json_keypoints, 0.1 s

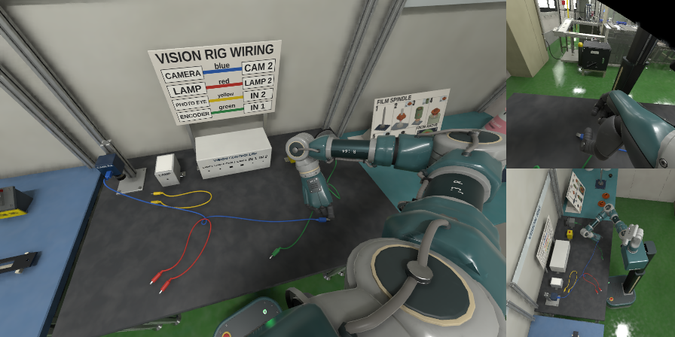R 254 -386 105, -25 -43 -87, -86 51 0, 14, tips 18 27 106, 17 67 108, 6 44 74, -10 40 66, -21 39 59. Base. Camera 120 -42 633, 57 -30 -77, -47 -88 0
{"arm": {"points": [284.0, -334.4, 209.1, 268.5, -394.7, 105.1, 239.5, -377.7, 105.0], "thumb": [17.5, 26.7, 106.4], "index": [17.5, 67.1, 107.5], "middle": [6.4, 43.7, 73.7], "ring": [-9.9, 39.8, 66.3], "little": [-20.9, 39.0, 59.3]}, "base": [0.0, 0.0, 0.000]}

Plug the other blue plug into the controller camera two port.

{"arm": {"points": [284.0, -334.4, 209.1, 272.1, -396.8, 105.2, 236.0, -375.6, 105.0], "thumb": [17.5, 17.2, 116.9], "index": [15.0, 78.7, 119.6], "middle": [6.4, 43.8, 73.3], "ring": [-10.0, 39.8, 66.3], "little": [-20.7, 38.9, 59.2]}, "base": [0.1, 0.0, 0.000]}
